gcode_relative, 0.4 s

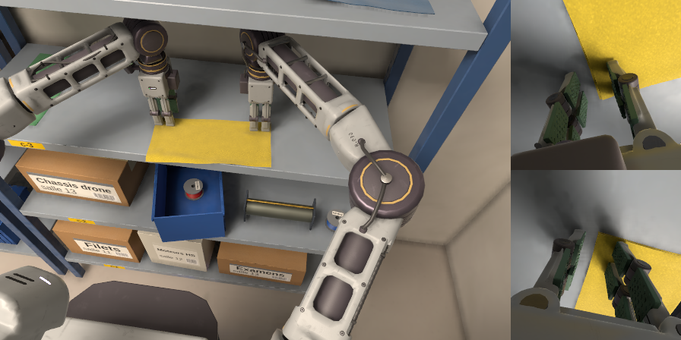R 678 -171 401, 3 -1 -100, -100 -8 -3, 38. L 660 73 401, 3 0 -100, -100 -6 -3, 39. Camera 12 -230 1032, 62 6 -78, 13 -99 3

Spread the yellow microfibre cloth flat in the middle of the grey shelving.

T1 G91 G1 X-3.6 Y0.1 Z1.8 A0.0 B0.0 C0.0 S23.2
T2 G91 G1 X-4.4 Y-0.4 Z0.0 A0.1 B0.2 C0.0 S22.9
